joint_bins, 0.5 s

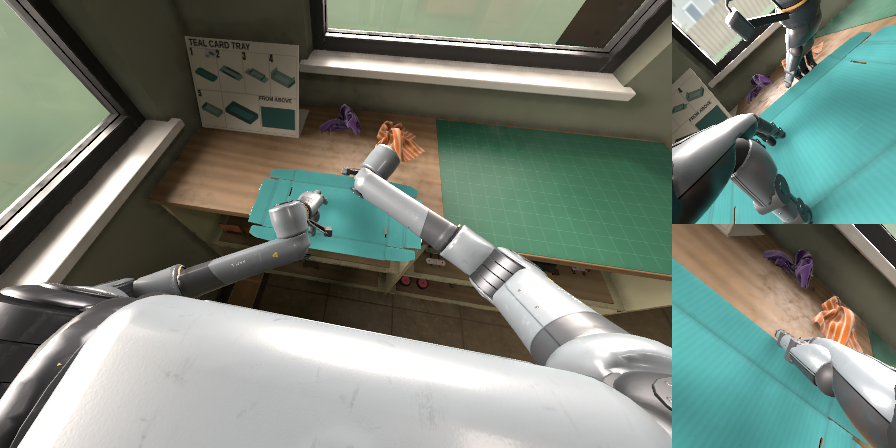R joints 40 19 -55 80 21 -74 59, 602 -12 809, -18 0 -98, 98 0 -18, 0, tips 67 95 80, 27 81 105, 6 85 111, -16 80 105. L joints 5 45 -50 121 -7 -63 64, 474 135 819, 10 -1 -99, -99 6 -10, 96, tips 19 9 122, 29 -106 123, 6 -106 124, -18 -107 121. Torso joints 685. Base. Head 10 60. Camera 114 11 1423, 49 9 -87, 17 -98 0

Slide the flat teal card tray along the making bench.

128 128 128 128 128 129 128 0 128 128 128 128 128 128 128 128 128 128 127 128 136 127 130 128 149 119 120 255 127 131 128 128 128 128 128 128 128 128 128 128 128 128 128 128 128 128
